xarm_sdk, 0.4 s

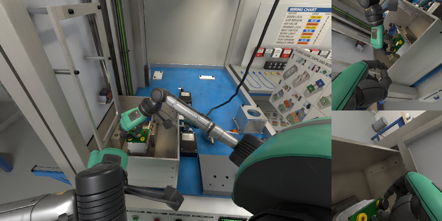R 522 -194 979, 33 5 -94, 7 99 8, 15, tips 16 26 124, 15 67 125, 7 45 63, -10 42 56, -22 41 51. L 318 -63 1073, 26 25 -93, -83 55 -9, 0, tips 33 -78 95, 29 -110 121, 5 -40 64, -10 -37 59, -22 -38 54. Base. Head -36 36. Camera 82 -52 1438, 65 -47 -60, -58 -81 1
right.set_servo_cartesian([521.8, -193.9, 979.1, 175.3, 19.0, 174.2])
right.set_gripper_position(135)
right.move_thumb(16.3, 25.9, 124.4)
right.move_index(14.9, 67.0, 125.5)
right.move_middle(6.9, 45.2, 63.1)
right.move_ring(-9.9, 42.4, 56.4)
right.move_little(-21.7, 41.4, 51.5)
left.set_servo_cartesian([318.5, -63.1, 1072.7, -174.6, 20.4, -121.5])
left.set_gripper_position(0)
left.move_thumb(32.6, -77.6, 94.6)
left.move_index(28.7, -109.6, 121.3)
left.move_middle(5.4, -40.3, 64.3)
left.move_ring(-9.7, -37.4, 58.9)
left.move_little(-22.2, -37.8, 54.0)
base.move(0.0, 0.0, 0.0)
head.move(-35.6, 35.5)

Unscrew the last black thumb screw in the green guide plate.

right.set_servo_cartesian([523.3, -193.5, 979.8, 174.4, 6.0, 122.5])
right.set_gripper_position(136)
right.move_thumb(15.9, 25.3, 124.4)
right.move_index(14.9, 68.1, 125.5)
right.move_middle(5.9, 44.6, 70.1)
right.move_ring(-9.9, 40.0, 64.7)
right.move_little(-21.6, 39.5, 55.8)
left.set_servo_cartesian([319.0, -62.5, 1072.6, -174.6, 20.4, -121.6])
left.move_thumb(32.8, -77.9, 95.0)
left.move_index(29.3, -109.0, 121.3)
left.move_middle(5.4, -40.3, 64.2)
left.move_ring(-9.5, -37.6, 59.6)
left.move_little(-22.1, -37.8, 54.0)
